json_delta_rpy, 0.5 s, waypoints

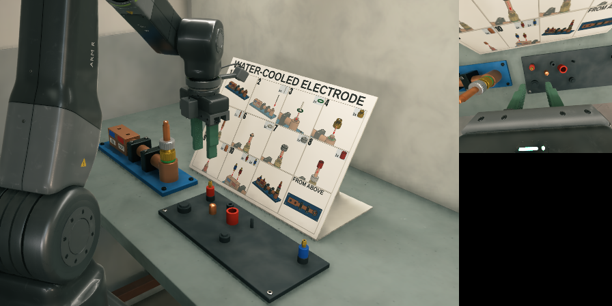R 487 127 146, 0 0 -100, -20 -98 -1, 41. Base. Camera -155 -508 555, 68 60 -42, 66 -75 0

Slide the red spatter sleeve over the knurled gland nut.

{"arm": {"position": {"x": -15.5, "y": -88.1, "z": -53.5}, "rotation": {"roll": -0.3, "pitch": 0.0, "yaw": 19.3}}}
